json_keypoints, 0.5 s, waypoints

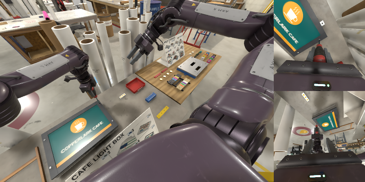R 511 -248 1310, 16 69 -71, -97 23 0, 47. L 603 5 1089, 0 0 -100, 89 -45 0, 29. Base. Head -32 50. Camera 121 -43 1578, 54 -34 -77, -53 -85 0
{"right": {"points": [491.2, -330.7, 1394.8, 543.2, -255.6, 1310.1, 478.4, -240.2, 1310.1]}, "left": {"points": [602.8, 5.3, 1208.8, 624.6, -5.9, 1088.8, 580.9, 16.3, 1088.8]}, "base": [0.0, 0.0, 0.000], "head": [-0.557, 0.879]}

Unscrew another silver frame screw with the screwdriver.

{"right": {"points": [491.3, -331.0, 1394.4, 543.2, -255.8, 1309.7, 478.5, -240.4, 1309.8]}, "left": {"points": [602.8, 6.9, 1209.2, 611.9, 11.7, 1089.3, 594.8, 0.9, 1089.2]}, "base": [-0.2, 0.0, 0.000]}
